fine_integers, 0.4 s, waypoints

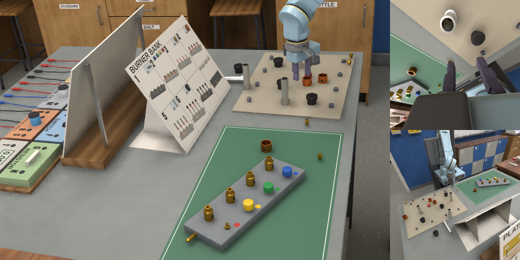R 477 -146 129, 0 0 -100, -61 -79 0, 38. Base. Camera 261 1320 860, 31 -80 -52, -95 -30 -11
47733,-14607,12860,29733,-10135,15,3773,0,0,0

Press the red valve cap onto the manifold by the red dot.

48345,-30346,12976,29281,-11466,19,3772,-1,2,0
